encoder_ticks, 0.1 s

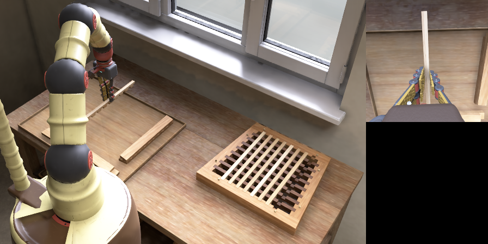R joints -36 36 31 71 0 42 36, 575 395 105, 0 1 -100, -1 -100 -1, 13. Torso joints 259. Base. Camera -485 -761 1388, 59 43 -68, 58 -81 0
1641,2458,2396,2850,2054,2529,2455,13,259,0,0,2048

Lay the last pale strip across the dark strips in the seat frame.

1686,2420,2415,2893,2048,2510,2415,9,259,0,0,2048
